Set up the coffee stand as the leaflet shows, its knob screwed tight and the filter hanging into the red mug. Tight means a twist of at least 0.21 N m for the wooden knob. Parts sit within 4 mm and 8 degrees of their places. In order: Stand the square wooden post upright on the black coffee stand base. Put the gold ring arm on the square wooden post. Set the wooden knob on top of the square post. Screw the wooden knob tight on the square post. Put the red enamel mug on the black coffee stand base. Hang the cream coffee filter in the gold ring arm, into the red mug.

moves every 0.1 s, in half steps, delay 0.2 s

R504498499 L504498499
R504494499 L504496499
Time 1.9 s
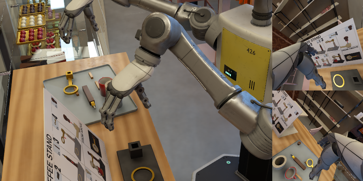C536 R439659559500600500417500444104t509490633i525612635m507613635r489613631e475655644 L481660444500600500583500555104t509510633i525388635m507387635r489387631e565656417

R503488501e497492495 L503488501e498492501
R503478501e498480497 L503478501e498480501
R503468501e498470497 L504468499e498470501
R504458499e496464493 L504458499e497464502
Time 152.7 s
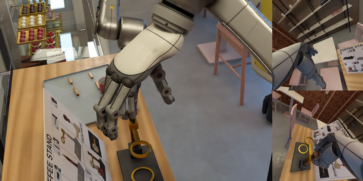C536 R483680471500600500473500404029t515528634i526572635m506573635r489544566e485583568 L491603374500600500583500556104t509510633i525388635m507387635r489387631e575600347

hold
Rr500500503
hold
hold
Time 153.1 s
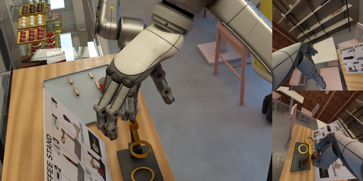C536 R483680471500600500473500404035t514525634i526576635m506576635r489544571e485583568 L491603375500600500583500556104t509510633i525388635m507387635r489387631e575600347

Rm501501500
Rt501504500i500497500m501497500
Rt501505500i500496500m500495500
Rt501505500
Rt501504500i500496500m500495500
Rt500499500i500499500m500499500
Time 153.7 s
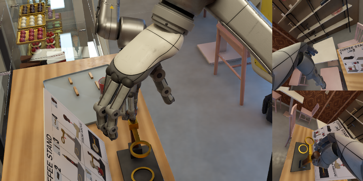C536 R483680471500600500473500404028t515529634i526573635m507572635r489544571e485583568 L491603375500600500583500556104t509510633i525388635m507387635r489387631e575600347

Rt500508498i499497499m500497498r500500499
Rt501515495i499495498m500494497r500500497
Rt501510497i499497499m500496498
Rt500510498m500496499r500500497
Rt500511497i499496499m500495498r500500497
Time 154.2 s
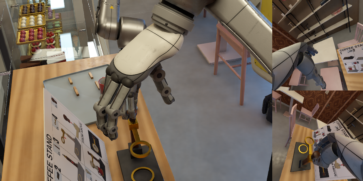C536 R483680471500600500473500404023t515531633i525570634m507570634r489544569e485583568 L491603375500600500583500556104t509510633i525388635m507387635r489387631e575600347

Rt501514496i499495499m499493498r500500497
Rt501514496r500500497
Rt501515496i500494499r500501497
Rt500507498i500497499m500496499r500500499
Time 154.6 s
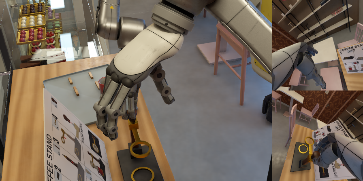C536 R483680471500600500473500404023t515531633i525570635m506570635r489544565e485583568 L491603375500600500583500556104t509510633i525388635m507387635r489387631e575600347

Rt500499500i500501500m501500500r500500502
Rm501501500
Ri500501500m500502500
Rt500500499i500501500
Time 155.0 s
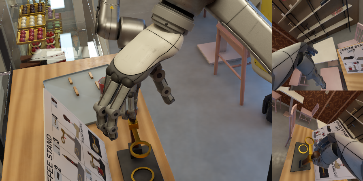C536 R483680471500600500473500404025t515530634i525570635m507570635r489544565e485583568 L491603374500600500583500556104t509510633i525388635m507387635r489387631e575600347

Rt500499500i500502500m500502500
Rt500498500i500503500m500503500
Rt500498500i500502500
Rm500502500
Rt500498500i500502500m500502500r500500503
Rr500500504
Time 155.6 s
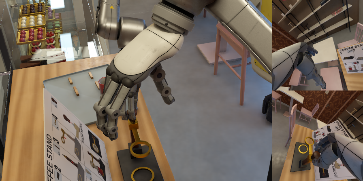C536 R483680471500600500473500404031t515527633i525573635m507574635r489544566e485583568 L491603374500600500583500556104t509510633i525388635m507387635r489387631e575600347

Rt500498501i500502501
Rr500500502
Ri500501500
Rt500503500i500498500m500497500r500500501
Rt501505500i500495500m500496500
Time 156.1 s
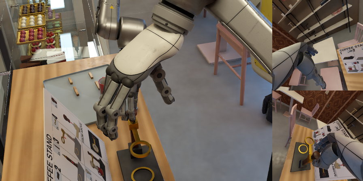C536 R483680471500600500473500404035t514525634i525576635m507576635r489544570e485583568 L491603375500600500583500556104t509510633i525388635m507387635r489387631e575600347

Rt501505500i500496500m500496500
Rt501504500i500495500m500496500
Rt500501500i500499500m500501500
Rt500506498i500497499m500498499r500500499
Rt501515496i499494498m500494498r500500497
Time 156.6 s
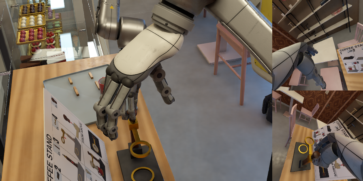C536 R483680471500600500473500404026t515529634i525571635m507571635r489544571e485583568 L491603375500600500583500556104t509510633i525388635m507387635r489387631e575600347

Rt502523492i499490496m500490496
Rt502522493i499490497r500500497
Rt502522493i499489497m500490497r500500497
Rt502521493r500500497
Rt502522493r500500497
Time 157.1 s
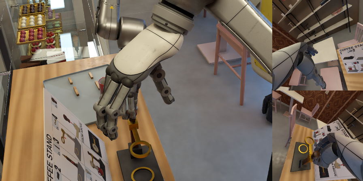C536 R483680471500600500473500404022t516532633i526569635m507570634r489544567e485583568 L491603375500600500583500556104t509510633i525388635m507387635r489387631e575600347

Rt502521493i498490497r500501497
Rt501511497i499495499m500495498r500500499
Rt500501500i500501500m500500499r500500502
Rt500499500m500501500
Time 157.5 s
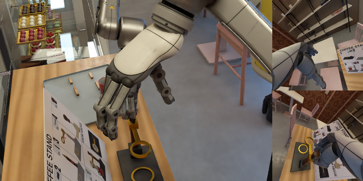C536 R483680471500600500473500404022t515531634i526569635m507570635r489545563e485583568 L491603375500600500583500556104t509510633i525388635m507387635r489387631e575600347

Ri500501500m500501500
Ri500501500m500501500
Rt500500499m500501500
Rt499497500i500504500m500505500
Rt499496500m500504500
hold
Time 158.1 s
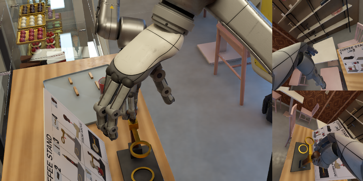C536 R483680471500600500473500404028t515528634i526572635m507573635r489544566e485583568 L491603374500600500583500556104t509510633i525388635m507387635r489387631e575600347

Ri500502500r500499502
Ri500502500r500499504
hold
Rr500500503
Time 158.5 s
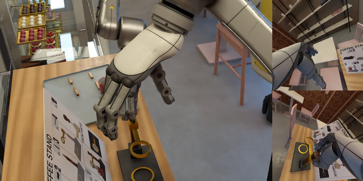C536 R483680471500600500473500404034t514525634i526575635m507576635r489544567e485583568 L491603374500600500583500556104t509510633i525388635m507387635r489387631e575600347

hold
Rt500503500i500498500m500498500
Rt501504500i500496500m500496500r500500501
Rm500496501
Rt500503500i500496500m500496500
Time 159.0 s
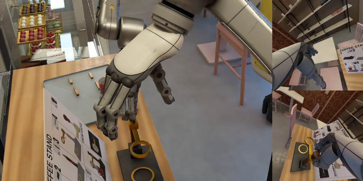C536 R483680471500600500473500404033t515526634i526575635m507575635r489543571e485583568 L491603374500600500583500556104t509510633i525388635m507387635r489387631e575600347

Rt500503500i500496500m500496500
Rt500499500i500499500m499500500
Rt500507499i499498500m499497499r500500499
Rt501513497i499496499m499494498r500500497
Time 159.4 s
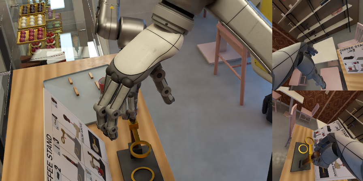C536 R483680471500600500473500404026t515529634i526570635m507571635r489543571e485583568 L491603375500600500583500556104t509510633i525388635m507387635r489387631e575600347

Rt501516496i499494498m500492497
Rt501517495i499492498m500491497r500500497
Rt501515496i499493498r500500497
Rt501515496r500500497
Rt501515496r500500497
Rt501514496i499494498r500501497
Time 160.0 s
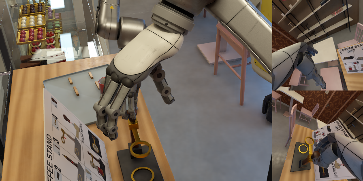C536 R483680471500600500473500404022t515531634i526569635m506569635r489543567e485583568 L491603375500600500583500556104t509510633i525388635m507387635r489387631e575600347

Rt501513497i499495499m500493498r500501497
Rt500507498i500497499m500496499r500500499
Rt500501500i500500501m500500499r500499502
Rt500499500i500501500m500501500
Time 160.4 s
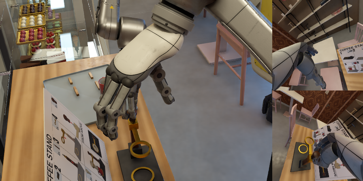C536 R483680471500600500473500404022t515531634i526569635m506569635r489544563e485583568 L491603375500600500583500556104t509510633i525388635m507387635r489387631e575600347

hold
Rt500499500i500501499m500501500
Ri500502500m500501500
Rt499496500i500505500m500505500
Rt499495500m500505500r500500503
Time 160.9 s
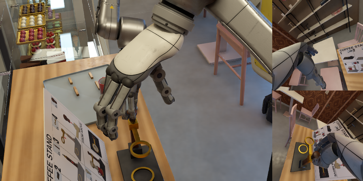C536 R483680471500600500473500404027t515528634i526571635m506571635r489543565e485583568 L491603374500600500583500556104t509510633i525388635m507387635r489387631e575600347

Rt499496500i500504500r500500504
Rt500499500r500500505
hold
hold
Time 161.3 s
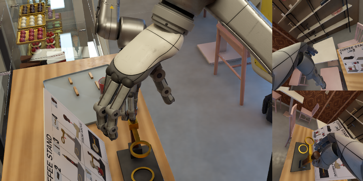C536 R483680471500600500473500404036t514524634i526575635m507576635r489543569e485583568 L491603374500600500583500556104t509510633i525388635m507387635r489387631e575600347

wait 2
Rt501504500i500498500m500497500
Rt501505500i500496500m500495500
Rt501505500
Rt501504500i500496500m500495500
Rt500499500i500496500
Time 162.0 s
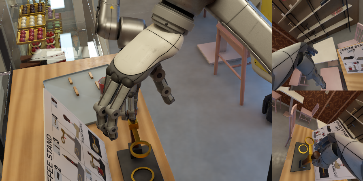C536 R483680471500600500473500404029t515528634i526573635m506573635r489543571e485583568 L491603374500600500583500556104t509510633i525388635m507387635r489387631e575600347

Rt500504499i500499500m500499499
Rt501513497i499497499m500495498r500501498
Rt501514497i499497499r500500497
Rt501510498i499498499m500496499r500500497
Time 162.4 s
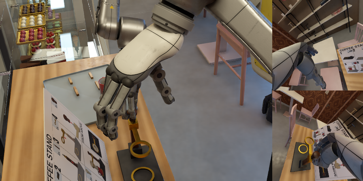C536 R483680471500600500473500404025t515529634i526570635m506570635r489543571e485583568 L491603375500600500583500556104t509510633i525388635m507387635r489387631e575600347

Rt500511497i499497499m500495498r500500497
Rt501513496i499495498m500494497r500500497
Rt501514496r500500497
Rt501516495i500493498m500492497r500501497
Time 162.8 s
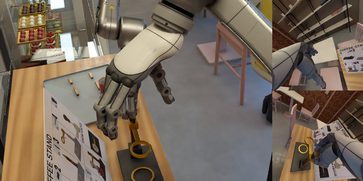C536 R483680471500600500473500404023t515531634i525570634m507570635r489544566e485583568 L491603375500600500583500556104t509510633i525388635m507387635r489387631e575600347

Rt500508498i500497499m500496499r500500499
Rt500499500i499500500m500500501r500500502
Ri499501500m500501500
Rt500499500i500501500
Ri500502500m500501500
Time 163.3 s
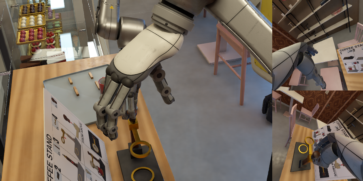C536 R483680471500600500473500404025t515529634i525570634m507571635r489544566e485583568 L491603375500600500583500556104t509510633i525388635m507387635r489387631e575600347

Rt500499500m500502500
Rt500497500i500504500m500504500
Ri500502500
hold
Rt500498500i500501501m500501500r500500502
Rm500501500r500500504
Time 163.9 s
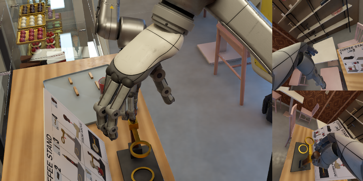C536 R483680471500600500473500404032t515527634i525574634m507575635r489544566e485583568 L491603374500600500583500556104t509510633i525388635m507387635r489387631e575600347

Ri501502500
Ri501501500r500500503
hold
Rt500503500i500497500m500497500
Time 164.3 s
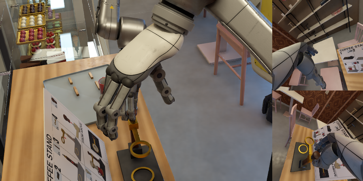C536 R483680471500600500473500404035t514525634i526576635m507576635r489544571e485583568 L491603374500600500583500556104t509510633i525388635m507387635r489387631e575600347

Rt501505500i500496500m500496500
Ri500496500
Rt501504500i500496500m500496500
Rt500499500i500496500m500496500
Rt500504499i499499500m500499500
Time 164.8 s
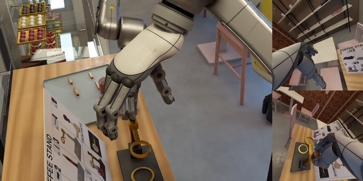C536 R483680471500600500473500404028t515529634i526573635m507573635r489544571e485583568 L491603375500600500583500556104t509510633i525388635m507387635r489387631e575600347

Rt501513497i499496499m500496498r500500497
Rt501514497
Rt501513497m500496498r500500497
Rt501514496i499495498m500494498r500500497
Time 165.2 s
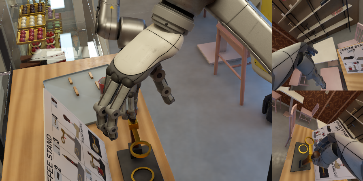C536 R483680471500600500473500404023t515531634i525570635m507571635r489544569e485583568 L491603375500600500583500556104t509510633i525388635m507387635r489387631e575600347

Rt501513496r500500497
Rt501515496i499492498m499492498r500500497
Rt501515496r500501497
Rt500508498i500496499m500496499r500500499
Rt500501500i500501500m501501500r500500502
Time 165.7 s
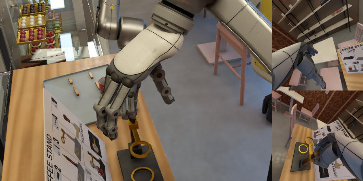C536 R483680471500600500473500404022t515532634i525569635m506570635r489544565e485583568 L491603375500600500583500556104t509510633i525388635m507387635r489387631e575600347

Rt500500499
Rt500500499i500502500m500502500
Rt500500499
Rt500499500i500502500m500502500
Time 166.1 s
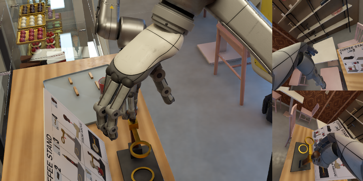C536 R483680471500600500473500404026t515529633i526571635m507572635r489544566e485583568 L491603374500600500583500556104t509510633i525388635m507387635r489387631e575600347

Rt500497501i500503500m500503500
hold
Rt500498500
Rt500499500i500502500m500501500r500500502
Rt500499500m500501500r500499503
Rt500499500m500501500r500499504
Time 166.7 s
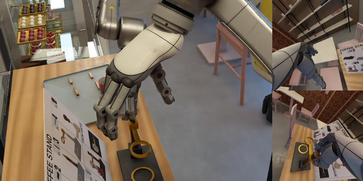C536 R483680471500600500473500404032t515526634i526574635m507575635r489544567e485583568 L491603374500600500583500556104t509510633i525388635m507387635r489387631e575600347

Rt500499500i500501500m500501500r500500503
hold
Rt501503500i500498500m500497500
Rt501504500i500497500m500495500
hold
